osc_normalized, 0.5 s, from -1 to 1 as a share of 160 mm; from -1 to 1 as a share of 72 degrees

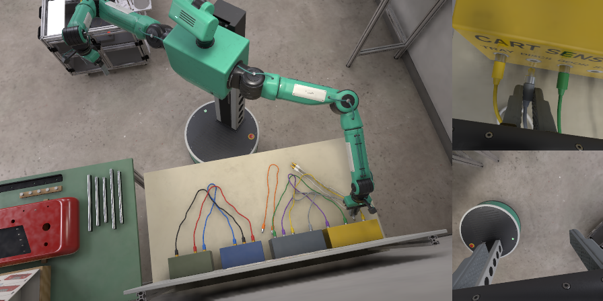R 347 -432 375, 0 0 -100, 0 -100 0, 110. L 240 936 70, 32 29 -90, 67 -74 0, 13. Base. Camera 729 568 1546, -28 -21 -94, -53 84 -3

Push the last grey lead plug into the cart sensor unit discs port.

[0.000, 0.000, 0.000, 0.000, 0.000, 0.000, -1.00, 0.003, 0.005, -0.008, 0.000, 0.000, 0.000, 1.00, 0.000, 0.000, 0.000]
